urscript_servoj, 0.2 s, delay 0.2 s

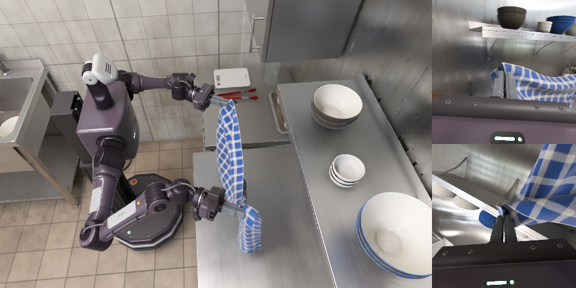R joints 136 98 -103 112 -37 -39 72, 559 -549 1299, 90 -44 1, 40 81 -43, 2. L joints 70 15 -43 115 -34 -65 -102, 555 -88 1305, 89 -46 4, -46 -89 -3, 2. Torso joints 669. Camera 463 -913 2172, 3 59 -81, 100 -8 -2
servoj([2.3759, 1.7021, -1.8026, 1.9552, -0.6425, -0.6795, 1.2635]) # right
rq_move(250) # right
servoj([1.2265, 0.2559, -0.7562, 2.0006, -0.5934, -1.1290, -1.7840]) # left
rq_move(250) # left
set_torso([0.669])

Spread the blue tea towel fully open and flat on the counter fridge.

servoj([2.3083, 1.7201, -1.8664, 1.9157, -0.2553, -0.7663, 1.4100]) # right
rq_move(255) # right
servoj([1.2972, 0.3394, -0.8612, 2.0107, -0.4126, -1.1335, -1.7929]) # left
rq_move(255) # left
